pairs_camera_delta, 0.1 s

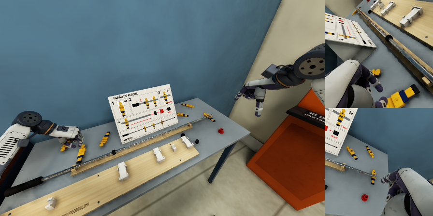R 354 -13 457, 0 82 57, -13 -57 81, 72, tips 15 -12 123, 15 106 124, 6 44 75, -10 40 66, -21 39 60. L -459 202 581, 0 82 58, -94 20 -29, 2, tips 16 -34 122, 16 -59 123, 6 -43 72, -10 -40 65, -21 -39 59. Base. Camera 574, 0 -82 -57

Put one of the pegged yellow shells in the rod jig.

R: position x=+0 y=+0 z=+0 grip=-1 thumb thumb_x=+0 thumb_y=+0 thumb_z=+0 index index_x=+0 index_y=+0 index_z=+0 middle middle_x=+0 middle_y=+0 middle_z=+0 ring ring_x=+0 ring_y=+0 ring_z=+0 little little_x=+0 little_y=+0 little_z=+0 | L: position x=+0 y=-2 z=-1 rotation rx=-0.1 ry=+0.0 rz=-0.1 grip=+11 thumb thumb_x=-1 thumb_y=+9 thumb_z=+3 index index_x=-2 index_y=-9 index_z=+3 middle middle_x=+0 middle_y=+0 middle_z=+2 ring ring_x=+0 ring_y=+0 ring_z=+1 little little_x=+0 little_y=+0 little_z=+1 | base forward=+0 left=+0 turn_left=+0.0
